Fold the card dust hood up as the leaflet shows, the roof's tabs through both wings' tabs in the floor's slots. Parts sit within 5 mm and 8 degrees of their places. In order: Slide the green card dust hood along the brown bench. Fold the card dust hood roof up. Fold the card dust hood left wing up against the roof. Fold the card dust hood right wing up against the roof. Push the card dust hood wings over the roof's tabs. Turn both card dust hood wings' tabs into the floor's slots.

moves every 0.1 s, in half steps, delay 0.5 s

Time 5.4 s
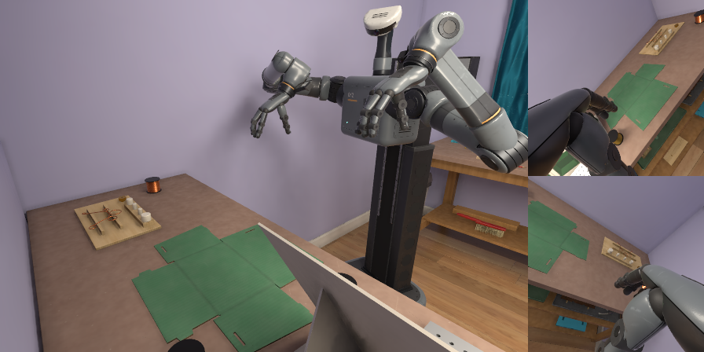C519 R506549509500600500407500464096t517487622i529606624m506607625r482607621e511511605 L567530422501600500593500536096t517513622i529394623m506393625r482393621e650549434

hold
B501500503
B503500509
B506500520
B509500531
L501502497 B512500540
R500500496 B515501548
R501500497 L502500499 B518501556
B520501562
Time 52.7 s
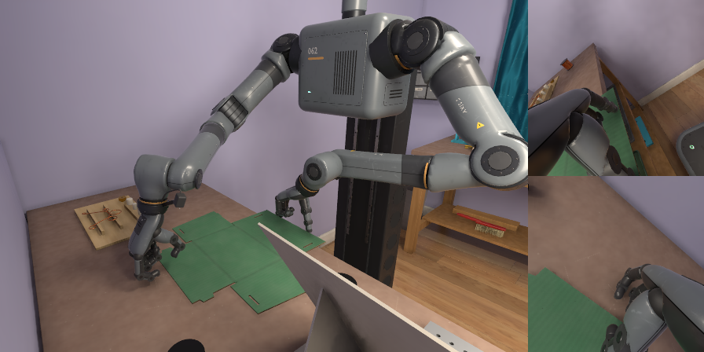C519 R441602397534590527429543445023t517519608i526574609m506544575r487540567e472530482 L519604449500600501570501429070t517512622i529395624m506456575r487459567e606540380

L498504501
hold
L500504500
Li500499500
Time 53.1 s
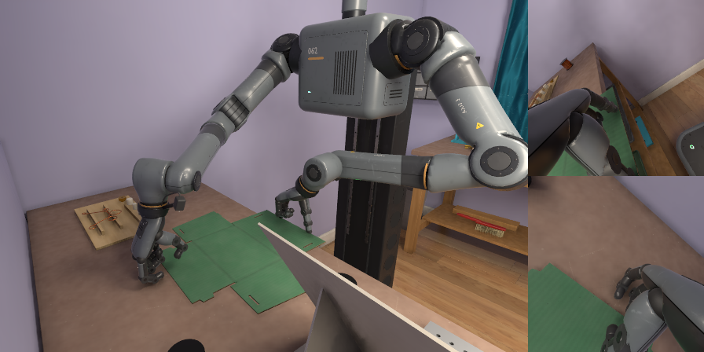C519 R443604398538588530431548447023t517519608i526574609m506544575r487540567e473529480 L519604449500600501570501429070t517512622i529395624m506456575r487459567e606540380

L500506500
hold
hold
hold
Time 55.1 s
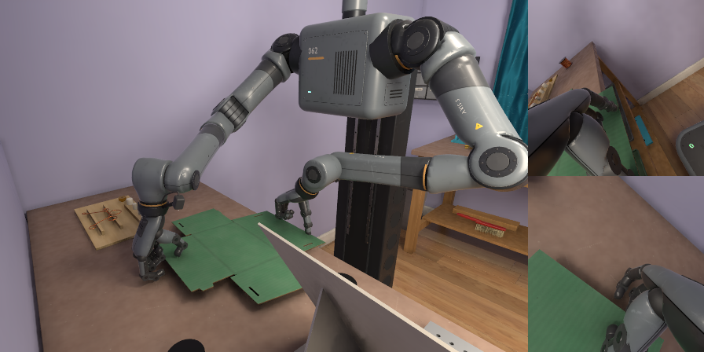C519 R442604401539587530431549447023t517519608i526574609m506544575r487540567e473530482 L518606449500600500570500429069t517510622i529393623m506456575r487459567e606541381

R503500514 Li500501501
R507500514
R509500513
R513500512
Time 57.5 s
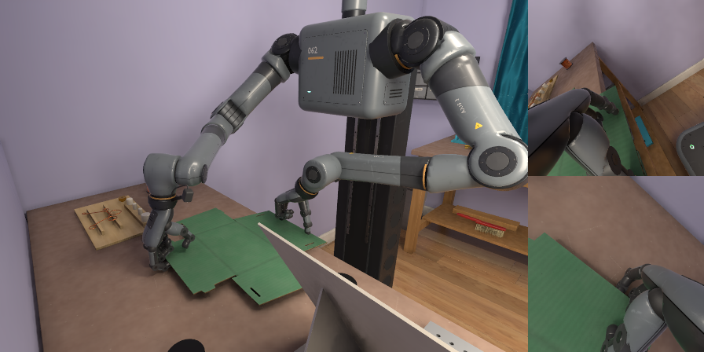C519 R445604409539587530431549447023t517519608i526574609m506543574r487540567e470533493 L518606449500600501570501429064t517509622i528400625m506456575r487459567e606540381

Rm500501501
Lt500499500i499507501
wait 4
Lt501499500
hold
hold
Ri500496498 Lt501499501
hold
hold
hold
Lt501500500
hold
hold
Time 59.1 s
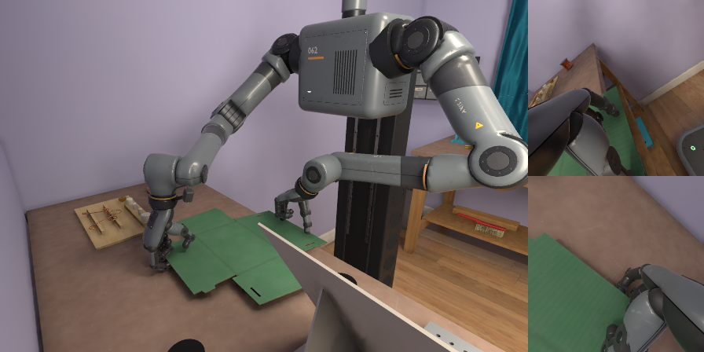C519 R445604409539587530431549447023t517519608i526574609m506544575r487540567e470534493 L518605449499600501570502429061t517508622i528405626m506456575r487459567e606540381

Lt501499500
hold
hold
Ri500497499
Rm500501500
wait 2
R503500501501498502500
R503500501505496504500m500500501
R502498499508494507500
R504498498509492509500m500500501 L501504497
R504498498510490511500m500500501 L500490496
R504498498514490513500 L497472495
R501496497513492512500 L494468492500496500500t499504500i500499500
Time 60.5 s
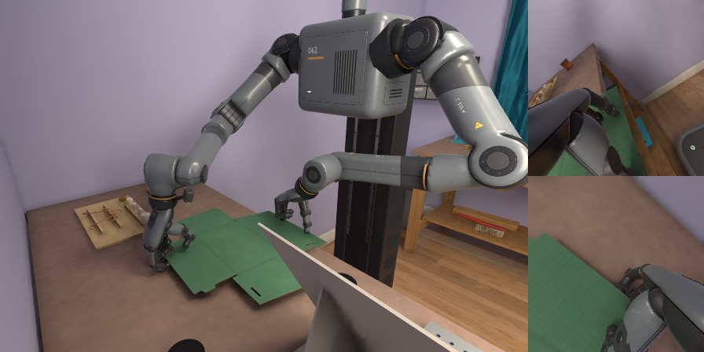C519 R445604409539587531431549447023t517519608i526574609m506544574r487540567e470534493 L518605449499600501570502429061t518508622i528405626m506456575r487459567e606540381

R499496498510492511500i500500499 L493476490500492500500t499505500i501489498
R500498500506494508500i500502501 L489484488499486498500i501487498
R502498499505496506500m500500499 L486488480499482498500t499502500i501489498
Ri500502501 L485490474500482500500
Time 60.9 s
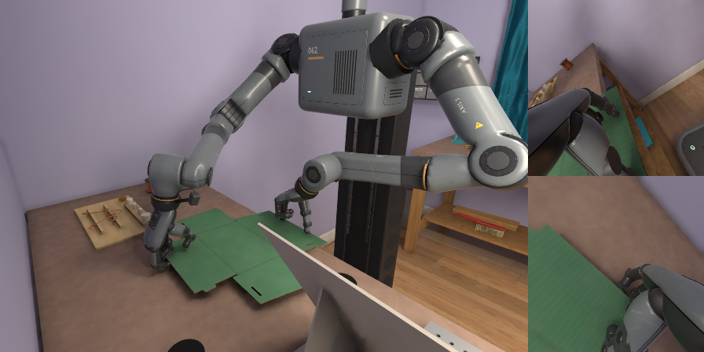C519 R445604410532587537431548447023t517519608i526573609m506544575r487540567e470533491 L518605449499600501570501429060t518507622i528406626m506456575r487459567e606540380

L484492468500482500500
L483494466500482500500
L480496465500482500500
L479496464500482500500
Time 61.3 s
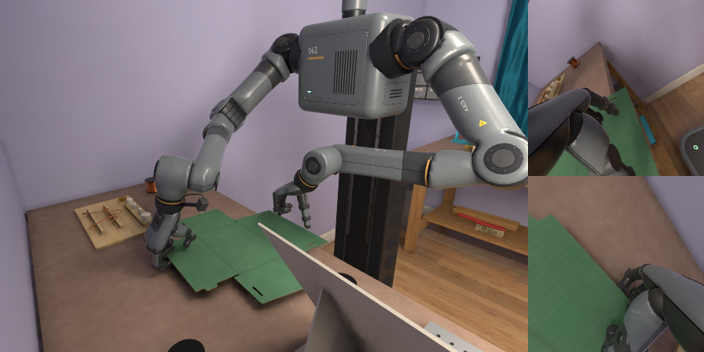C519 R445603410521586547430547446022t517519608i526572608m506544576r487540567e471531488 L516599447500600501574501433068t517512622i528400625m506456575r487459567e607539380

L481496463498480501500
L483496462498480501500
R500500500 L484500465500482500500
L483502466500484500500
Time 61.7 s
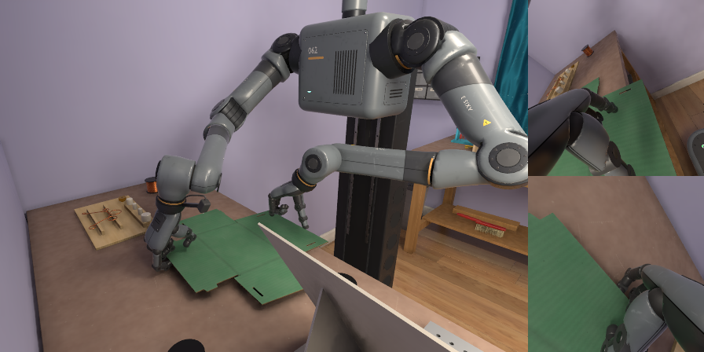C519 R445603409520586548430546446023t517519608i526574609m506544575r487540567e471531487 L513597440500600501583501444070t517513622i529396624m506456575r487459567e608539380

L479502468500486500500
L479502468498486501500
L480502465498486501500
L481502467500486500500
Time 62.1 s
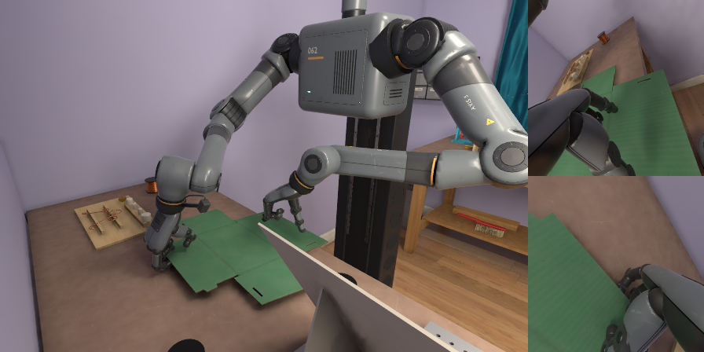C519 R445603409520586548430546446023t517519608i526574609m506544575r487540567e471531487 L509597432500600501590501456070t517513622i529396624m506456575r487459567e610539381

L480504465500484500500
L479506464500484500500
L481508463501486502500
L482508464498486501500
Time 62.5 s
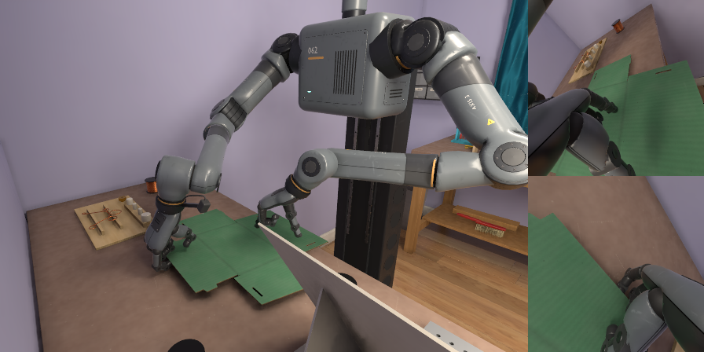C519 R445603409520586548430546446023t517519608i526574609m506544575r487540567e471531487 L505597425500600501594501467070t517513622i529396624m506456575r487459567e609540382

L482508464498486501500
L486504478500490500500
L495502491
hold
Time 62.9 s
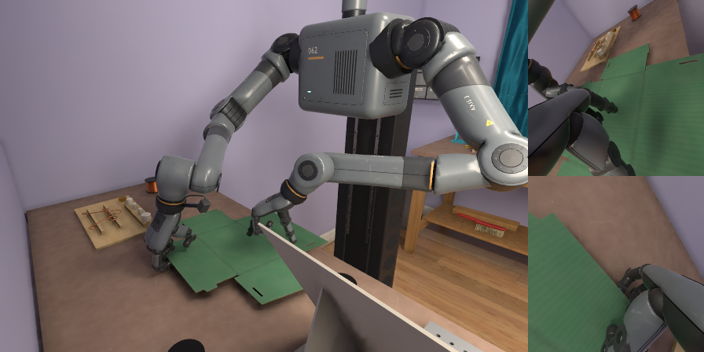C519 R445603409520586548430546446023t517519608i526574609m506544575r487540567e471531487 L501598418500600501597500476070t517513622i529396624m506456575r487459567e608541382

hold
L500502500
L500504500
L502506499
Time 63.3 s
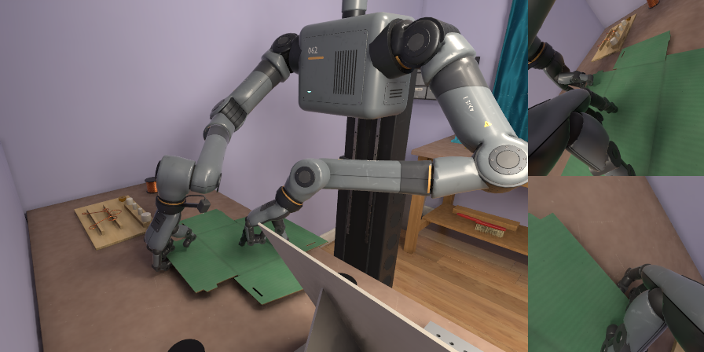C519 R445603409520586548430546446023t517519608i526574609m506544575r487540567e471531487 L497599411499600501599501486070t517513622i529396624m506456575r487459567e607542383

L503506501
L503508501
L502510499
L501510497
